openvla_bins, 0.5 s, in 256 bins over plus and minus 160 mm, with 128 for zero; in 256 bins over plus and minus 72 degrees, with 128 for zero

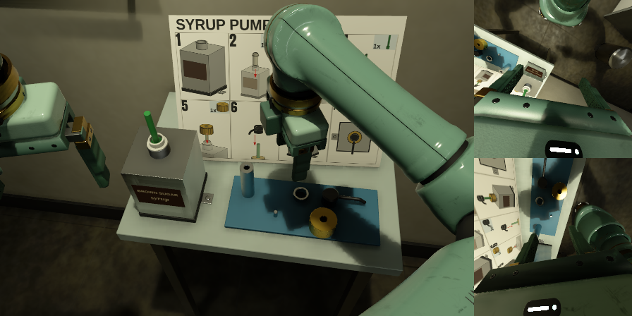R 83 -4 611, 5 60 80, 26 76 -59, 61. L -211 26 447, 6 60 79, -99 11 -2, 110. Camera 696, -6 -60 -79

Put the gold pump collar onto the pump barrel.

164 153 144 126 107 100 158 128 128 128 128 128 128 255
